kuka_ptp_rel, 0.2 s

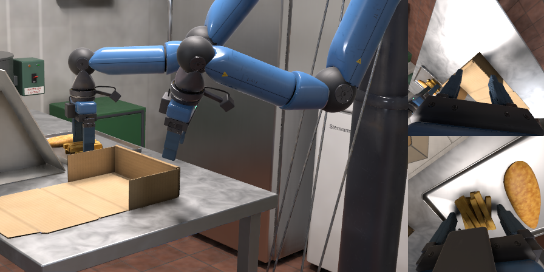R joints 19 29 58 0 -87 -16, 575 -382 27, 0 0 -100, -4 -100 0, 94. L joints -10 15 96 23 -104 -21, 513 52 130, 1 -38 -92, 62 73 -29, 60. Torso joints 819. Base. Camera 1125 1331 512, -46 -85 -25, -89 46 4

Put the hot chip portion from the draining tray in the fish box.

R: PTP_REL {A1 -0.05, A2 0.37, A3 -1.65, A4 -0.04, A5 1.19, A6 0.07}
R: GRIP(89.0)
